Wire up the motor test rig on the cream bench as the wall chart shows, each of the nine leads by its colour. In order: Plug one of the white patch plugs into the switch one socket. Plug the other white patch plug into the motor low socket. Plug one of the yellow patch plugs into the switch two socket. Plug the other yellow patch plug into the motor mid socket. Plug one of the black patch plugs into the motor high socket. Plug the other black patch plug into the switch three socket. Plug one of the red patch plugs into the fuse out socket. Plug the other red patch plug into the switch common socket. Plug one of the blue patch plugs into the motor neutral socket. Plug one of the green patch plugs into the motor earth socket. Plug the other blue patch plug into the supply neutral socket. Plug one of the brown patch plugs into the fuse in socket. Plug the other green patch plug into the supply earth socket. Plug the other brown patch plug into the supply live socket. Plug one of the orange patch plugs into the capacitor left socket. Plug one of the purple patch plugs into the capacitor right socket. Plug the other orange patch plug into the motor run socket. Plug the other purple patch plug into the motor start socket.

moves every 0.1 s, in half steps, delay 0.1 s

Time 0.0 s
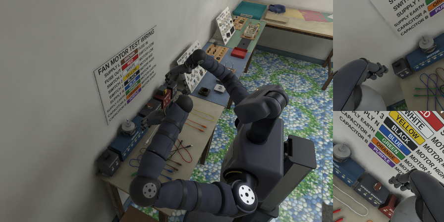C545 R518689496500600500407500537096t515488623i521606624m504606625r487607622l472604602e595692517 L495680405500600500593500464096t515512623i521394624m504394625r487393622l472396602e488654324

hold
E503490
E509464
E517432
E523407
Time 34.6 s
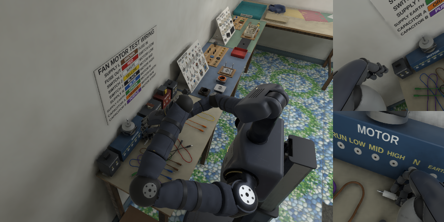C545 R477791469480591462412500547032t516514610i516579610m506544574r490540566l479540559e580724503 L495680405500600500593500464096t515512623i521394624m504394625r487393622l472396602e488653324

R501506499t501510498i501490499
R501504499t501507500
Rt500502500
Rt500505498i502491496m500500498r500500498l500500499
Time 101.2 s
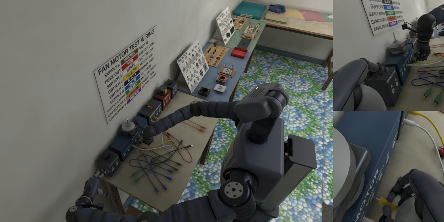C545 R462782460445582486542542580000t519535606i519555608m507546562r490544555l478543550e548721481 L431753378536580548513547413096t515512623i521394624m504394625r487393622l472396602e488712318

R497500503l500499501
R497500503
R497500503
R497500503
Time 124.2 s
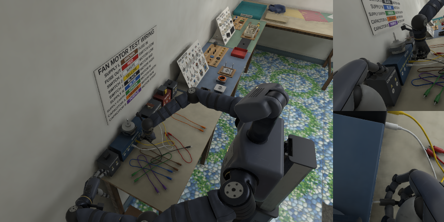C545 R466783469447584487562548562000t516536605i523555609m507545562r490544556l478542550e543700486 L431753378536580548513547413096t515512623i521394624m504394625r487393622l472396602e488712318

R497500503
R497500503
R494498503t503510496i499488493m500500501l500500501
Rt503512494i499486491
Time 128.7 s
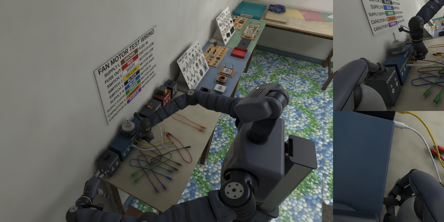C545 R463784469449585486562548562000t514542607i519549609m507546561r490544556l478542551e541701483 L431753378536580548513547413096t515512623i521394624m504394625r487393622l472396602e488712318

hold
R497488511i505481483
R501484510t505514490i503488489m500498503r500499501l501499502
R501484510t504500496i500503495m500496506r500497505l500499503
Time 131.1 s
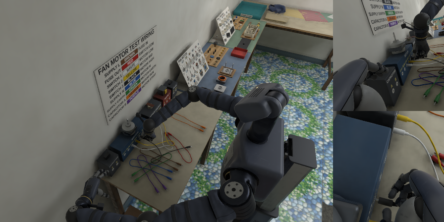C545 R466781469446583487552546572009t517530606i518564608m506543575r490540566l479540559e543699487 L431753378536580548513547413096t515512623i521394624m504394625r487393622l472396602e488712318

R511502497510486504500
R509504497507486504500
R506502497
hold
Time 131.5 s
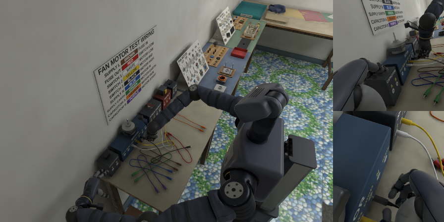C545 R468782469445582486543543580009t517530606i518564608m506543574r490540566l479540559e545698489 L431753378536580548513547413096t515512623i521394624m504394625r487393622l472396602e488712318

hold
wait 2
R501500501
R503498503
hold
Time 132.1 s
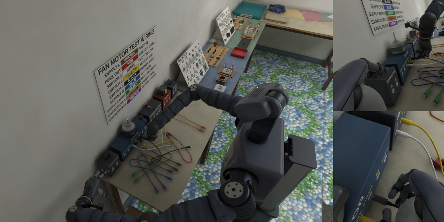C545 R468782468445582486543543580009t517530606i518564608m506543574r490540566l479540559e545698490 L431753378536580548513547413096t515512623i521394624m504394625r487393622l472396602e488712318

hold
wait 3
Rt500505500i500495500
hold
Ri500495500
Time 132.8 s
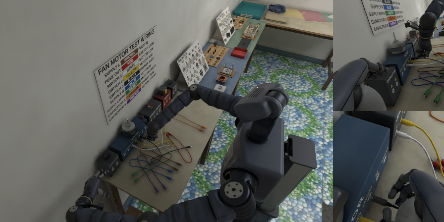C545 R468781469445582486543543580005t517532606i518562608m506543574r490540566l479540559e545698490 L431753378536580548513547413096t515512623i521394624m504394625r487393622l472396602e488712318

Ri501495500
Ri501495500
Rt500501500i501494500
Rt500502500i500495499
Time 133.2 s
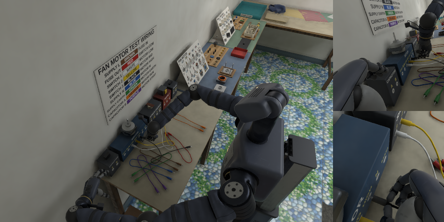C545 R468781469445582486543543580000t517535606i519556608m506543574r490540566l479540559e545698490 L431753378536580548513547413096t515512623i521394624m504394625r487393622l472396602e488712318

Rt500500499i500498499
Rt501507496i501492495m500500498r500500499l500500499
Rt502514491i503487490m500500497r500500497l500500497
Rt502511494i503489493m500500497
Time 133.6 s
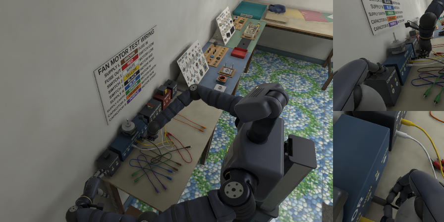C545 R468781469445582486543543580000t517535606i519554608m506543573r490540565l479540559e545698490 L431753378536580548513547413096t515512623i521394624m504394625r487393622l472396602e488712318

Rt501509496i502491495m500500497r500500497
Rm500500497r500500497l501501498
Rt501509495i502491495m500500497l501501498
Rt501510495i501490494m500500497r500501497l500501498
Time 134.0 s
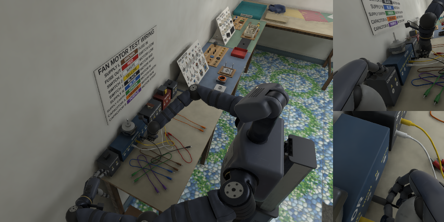C545 R468782469445582486543543580000t517536606i520553608m506543569r490540561l479540555e545698490 L431753378536580548513547413096t515512623i521394624m504394625r487393622l472396602e488712318

hold
Ri501489494m500500497r500501497l500500498
Rt501512493i499487491m500500497l500501498
Rt501514492i500485490r500501498
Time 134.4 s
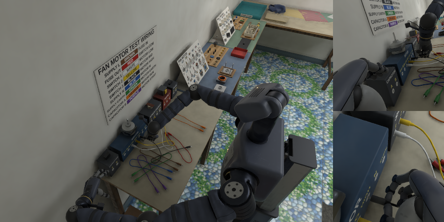C545 R468782469445582486543543579000t518537606i521553609m506543566r490541558l479541553e545698490 L431753378536580548513547413096t515512623i521394624m504394625r487393622l472396602e488712318

R496498501t502516490i502483488m500501498r500501498l500501498
R494498503t503518489i503482487
R493498504t504520488i505481485m500501499r500501499
R491498505m500501499
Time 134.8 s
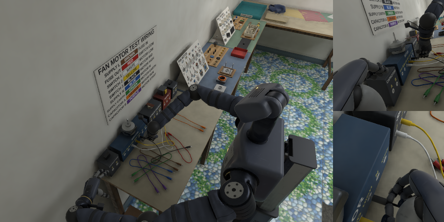C545 R468782469445582486543543580000t516538605i519553608m506544563r490542556l478542551e545698490 L431753378536580548513547413096t515512623i521394624m504394625r487393622l472396602e488712318

R489498505
R487496507
R486496508
R483496508
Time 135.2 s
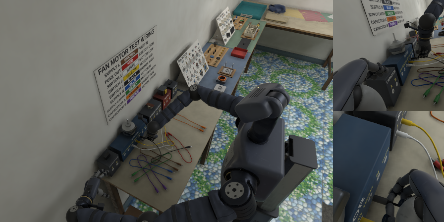C545 R468782469445582486543543580000t516539604i519553608m506545562r490543556l478542551e545698489 L431753378536580548513547413096t515512623i521394624m504394625r487393622l472396602e488712318

R481496510
R480496511
R480496511
R481494512
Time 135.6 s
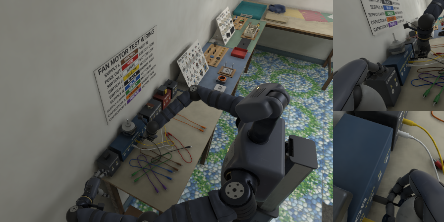C545 R467782469445582486543543579000t516539604i519553608m506545562r490543556l478542551e545698489 L431753378536580548513547413096t515512623i521394624m504394625r487393622l472396602e488712318

R483494511
R481494512
R479494512
R477494514
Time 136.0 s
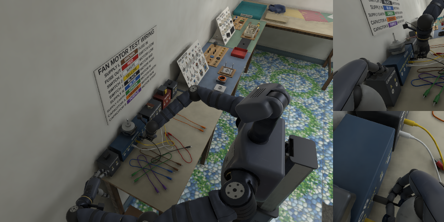C545 R466782469445582486543543579000t515539604i519553608m506545562r490543556l478542551e544698488 L431753378536580548513547413096t515512623i521394624m504394625r487393622l472396602e488712318

hold
hold
R477494514501498501500
hold
R480492514
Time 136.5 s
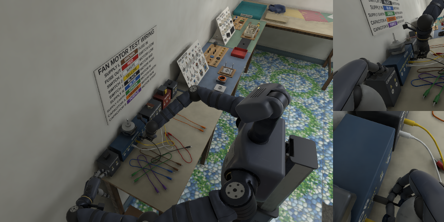C545 R466782469445582486543542580000t515539604i519553608m506545562r490543556l478542551e544699488 L432752378536580548513547413096t515512623i521394624m504394625r487393622l472396602e488712318

R483492511
R486492511
R487492510
R490494507
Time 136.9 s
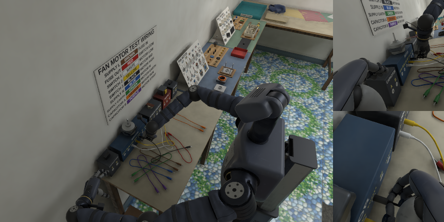C545 R466782469445582486543542580000t516539604i519553608m506545562r490543556l478542551e544698488 L431753378536580548513547413096t515512623i521394624m504394625r487393622l472396602e488712318

R491494505
R496494504
R497494503
R500494503
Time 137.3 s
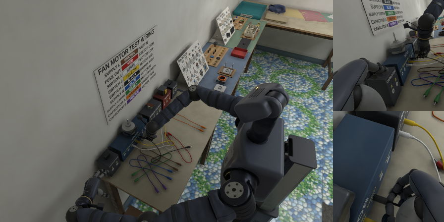C545 R466782469445582486543543580000t516539604i519553608m506545562r490543556l478542551e544698489 L431753378536580548513547413096t515512623i521394624m504394625r487393622l472396602e488712318

R503494500
hold
hold
hold
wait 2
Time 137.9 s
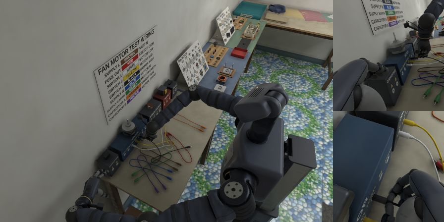C545 R466782469445582486543542580000t517539605i519553608m506545562r490543556l478542551e545698489 L431753378536580548513547413096t515512623i521394624m504394625r487393622l472396602e488712318

R504496499
R507496499
hold
hold
hold
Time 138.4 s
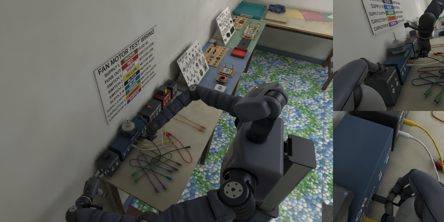C545 R467782469445582486543543580000t518540605i519553608m506545562r490543556l478542551e545698489 L431753378536580548513547413096t515512623i521394624m504394625r487393622l472396602e488712318

Rt502514491i504483487m500500501l500500501
Rt501503498i501498496m500499505r500498503
Rt499490501i498512500m500498509r500498505l501498505
Rt499486503i498517501m500499506r500498509l501497507
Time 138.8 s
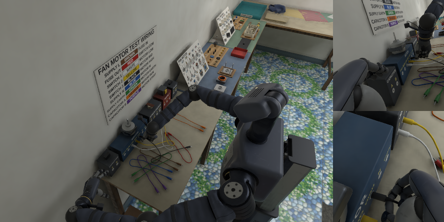C545 R467782468445582485542543580000t518542604i520549607m506545563r490542557l478542551e545698489 L431753378536580548513547413096t515512623i521394624m504394625r487393622l472396602e488712318

Rt499485503i497517500m500500504
Rt500490502i499509500m500500503l500499504
Rt500497500i500502500m500500505r500500502
hold
